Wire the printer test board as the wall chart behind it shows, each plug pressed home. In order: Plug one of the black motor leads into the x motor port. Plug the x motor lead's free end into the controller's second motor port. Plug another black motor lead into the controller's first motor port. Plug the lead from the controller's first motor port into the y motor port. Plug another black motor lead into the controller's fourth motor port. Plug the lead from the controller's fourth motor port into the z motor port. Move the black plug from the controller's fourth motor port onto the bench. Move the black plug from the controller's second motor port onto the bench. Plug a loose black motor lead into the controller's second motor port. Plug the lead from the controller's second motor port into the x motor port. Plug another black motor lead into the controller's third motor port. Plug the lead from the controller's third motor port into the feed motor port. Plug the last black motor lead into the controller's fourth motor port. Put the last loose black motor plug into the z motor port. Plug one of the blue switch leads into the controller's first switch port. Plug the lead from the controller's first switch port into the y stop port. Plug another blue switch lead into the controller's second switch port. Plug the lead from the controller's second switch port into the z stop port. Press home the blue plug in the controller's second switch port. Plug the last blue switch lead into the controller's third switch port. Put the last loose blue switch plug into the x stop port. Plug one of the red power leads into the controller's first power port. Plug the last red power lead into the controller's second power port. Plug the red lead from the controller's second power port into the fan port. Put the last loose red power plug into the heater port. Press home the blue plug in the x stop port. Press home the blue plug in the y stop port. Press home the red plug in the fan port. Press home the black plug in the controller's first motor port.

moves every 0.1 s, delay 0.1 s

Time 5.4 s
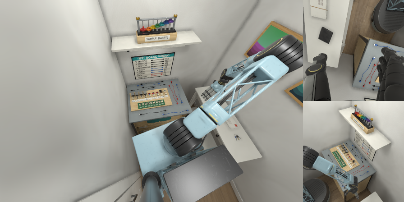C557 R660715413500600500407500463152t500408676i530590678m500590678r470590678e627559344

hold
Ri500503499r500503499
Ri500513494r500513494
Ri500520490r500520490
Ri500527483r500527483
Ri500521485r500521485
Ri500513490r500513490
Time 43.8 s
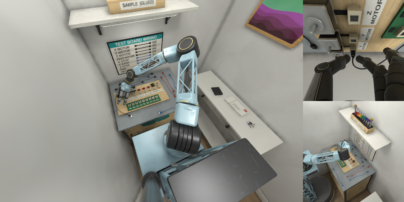C557 R424703401444579474535494406016t500478675i530595676m500517677r470595676e559586402

R510474504i500522487m500507501r500520488
R507480502i500517489r500517488
R504490501i500512491r500511492
R501496500i500507494r500507494
Rr500503497
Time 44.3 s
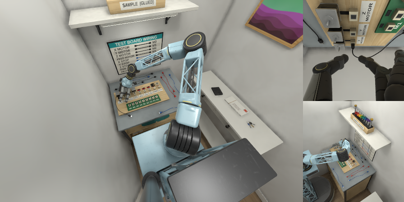C557 R428691403444579474535494406029t500473676i530621660m500525678r470623659e565580398

Ri500502498r500501499
Rt500502500m500499500
R502499497500502498500t500503499m500497499
R505498494501504495500t500510497i500496504m500485495r500500499
R508497489501506492500t500502500i500501500m500498500r500502498
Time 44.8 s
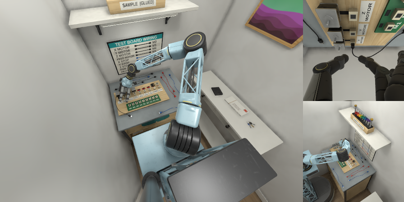C557 R428691402445580475533493406025t500475675i530624657m500523677r470622659e563576397

R511497485501508490500t500506498i500498501m500493498r500501499
R513497481501509489500t500497502i500501498m500506503
R515497479502509488500t500497501i500503497r500505496
R515497478502509488500i500503497
R515497478501509488500
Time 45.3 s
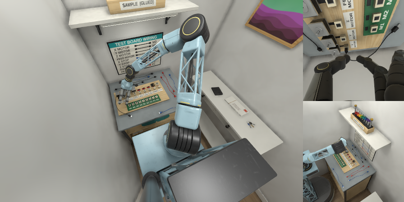C557 R434690395455588484519491402020t500477675i530620661m500520677r470621661e553556388

R514498477501509488500i500503497
R515499476501509487500i500506495
R514499475502509488500
R514499473502509488500i500505496
R514506467501509488500i500503497e459476470
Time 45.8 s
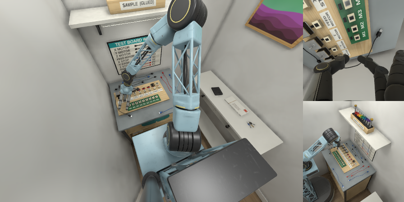C557 R442690383472596492500492400023t500475676i530622659m500522678r470625657e534534372

R513513460501509488500e460486478
R511520455501509488500i500501499e459495485
R508523454501509488500e457502490
R505526460501509488500e457511498
R503527470502509488500e460517505
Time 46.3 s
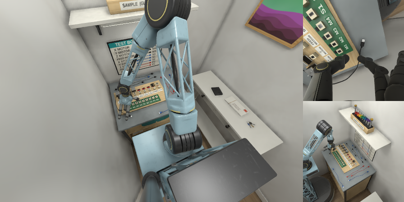C557 R449697363491600497483495402023t500475676i530625657m500522678r470625657e513528361

R502527483501507491500
R500525493500504495500
R500520498500501498500
R501514499
R501507500
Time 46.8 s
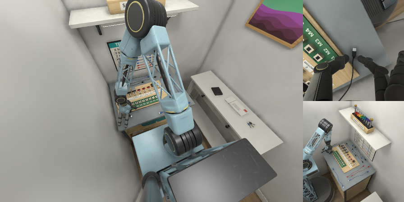C557 R450710354503600499473500404023t500475676i530625657m500522678r470625657e496536364

hold
hold
hold
R499503499500501500500t500501500m500498500
R499507498500502500500m500497499r500499500
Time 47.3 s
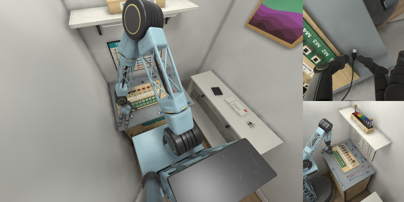C557 R450713354503600499472500404023t500476676i530625657m500522678r470625657e494537364

R499509498500502500500t500505499i500496504m500492498r500497503
R499508500t500501500i500499500m500499500r500501499
R499507500i500501499m500502501r500501499
R499507499
R500506499r500503497
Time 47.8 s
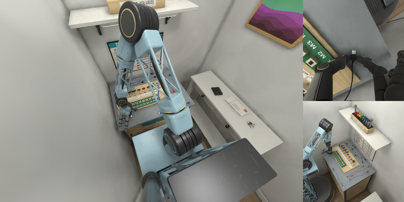C557 R450717354503600499471500404019t500478675i530625657m500520678r470621660e490540364

R501504500r500503497
hold
Rt500502500m500496500
Rt500504500m500495500r500504496
hold
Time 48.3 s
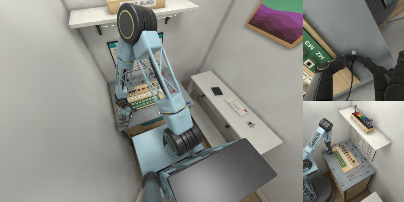C557 R450718354503600499471500404018t500478675i530625656m500519678r470620661e489541364

Rt500504500m500495500
Rt500504500m500499500
Rt500501500i500499501m500496499r500504496
Rt500504498i500494505m500491496r500502499
Rt500508497i500493506m500485494r500497502
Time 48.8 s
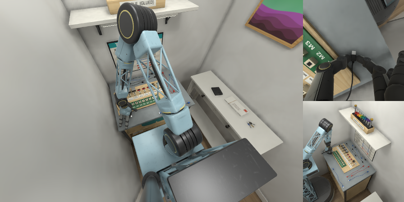C557 R450717354503600499471500404011t500481675i530623658m500516678r470620661e489540364

Rt500508497i500493506r500494505
Rt500508497i500492506r500492506
R500501499500502500500i500492506r500492506
R501501498500505500500i500492506
R503500497499509500500i500492505r500499501
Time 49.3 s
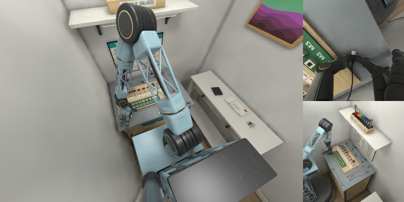C557 R450718354503600500469501405010t500481675i530612667m500515677r470608670e488540364

R504499496499513500500i500492505r500501499
R504499497500515500500
R503498497500516500500i500494503
R503498497500516500500t500508497r500496502
R505499498500515500500i500496502r500495503
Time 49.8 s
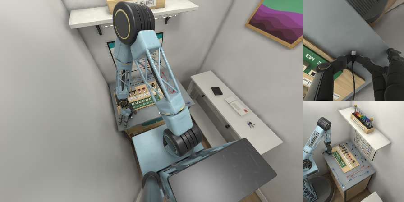C557 R452717352503600498447500415010t500482675i530602673m500515677r470608670e487539361

R505500497500515500500i500495502r500494503
R504500496500515500500
R504501497500515500500i500496502r500496502
R504501497500515500500r500496502
R503501497500514500500
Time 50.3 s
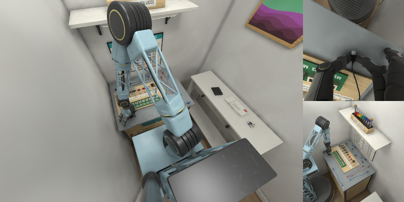C557 R454717351502600498426500433010t500482675i530596676m500515677r470600674e484537356

R503501497500512500500
R503501498500509500500r500497501
R503501499500506500500m500488495
R501501499499503500500t500503499m500494498r500499500
Rt500499500m500499500r500502499
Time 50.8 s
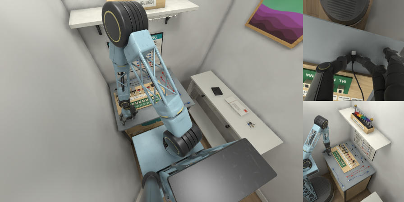C557 R455718350501600497415500447010t500482675i530595677m500515677r470595676e481536353

Rm500501500
R501501500500500500500t500499500
Rt500499500m500501500r500501500
Rt500497500m500502500
Rt500493501i500506497m500506500r500505498
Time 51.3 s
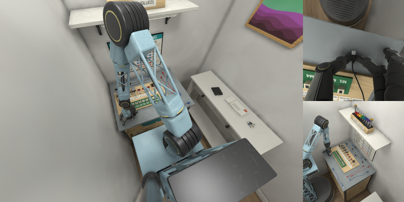C557 R455718350502600497415500448013t500480675i530595677m500517678r470598675e482536354

Rt500492501i500517491m500508500r500515491
Rt500491501i500518489m500508500r500519487
Rt500492501i500516490m500504500r500518487
Ri500516488r500514489
Rt500500501i500511491m500498500r500508494
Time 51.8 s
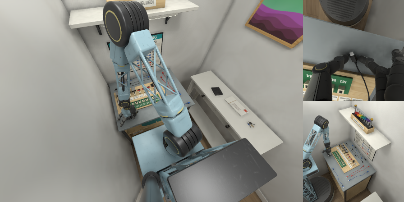C557 R455718350502600497415500448029t500473675i530616665m500525677r470619662e481536354

R500501500498500499500t500505499i500502498m500492498r500499501
R500501501495500497500t500509498i500494505m500487496r500493506
R500501503493500496500t500509497i500492506m500488496r500493506
R499500503491500496500t500507498i500492506m500493498r500492506e530518538
R498500502489500495500t500500501i500492506m500503502r500492506
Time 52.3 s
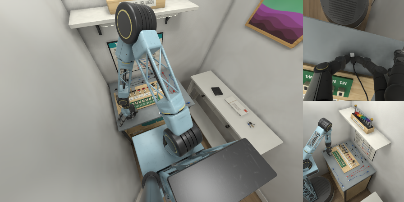C557 R455718350507599489415500448012t500479674i530615665m500514675r470616664e491541366

R498500503487500494500i500492505m500504502r500493505
R499500504486501493500t500498502i500495503
R499500503486501493500t500497501i500500499m500504501r500501499
R498500502486500493500i500505497r500503497
R499500503487500494500t500498500i500507495m500503501r500505496
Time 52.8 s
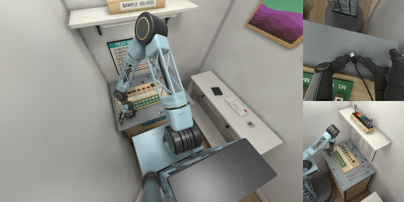C557 R454717351517593469415499448019t500477675i530609669m500519677r470611668e502553381

R499500503487500494500t500497501i500515489m500504501r500513489
R499501502486500493500i500512491m500503501r500511491
R498501502486500493500i500508493r500508494
R499502503487500493500t500499500i500502498
R499501502487500493500i500501499r500501499
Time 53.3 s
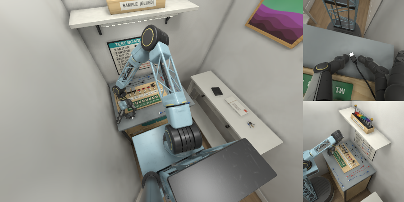C557 R454717352527581448414496449025t500475676i530623659m500523678r470625657e506568392

R499501501489500494500
R499501501493500496500i500504496
Ri500503497
Ri500503497
hold
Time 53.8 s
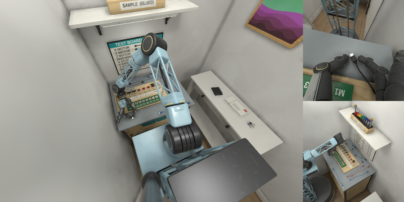C557 R454717352533572438414495449026t500474676i530622659m500523678r470625657e506579396

R500500500501499500500i500504496
R499500499501497500500
R498500498501494501500
R497501498502491501500
R498500499502489502500
